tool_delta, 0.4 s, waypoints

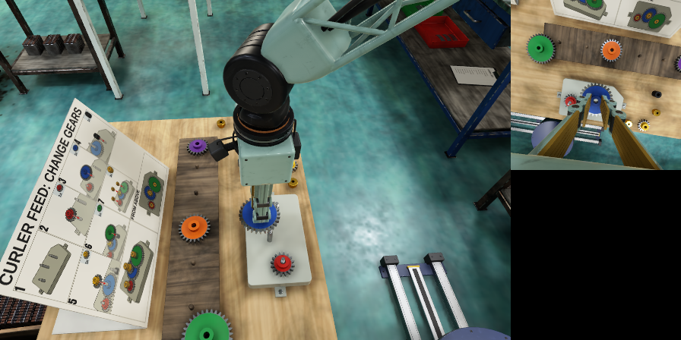R 6 578 356, -2 100 1, -10 -1 99, 24. Base. Camera 719, 0 78 62, 100 1 0

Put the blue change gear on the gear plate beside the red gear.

R480482508501499500491
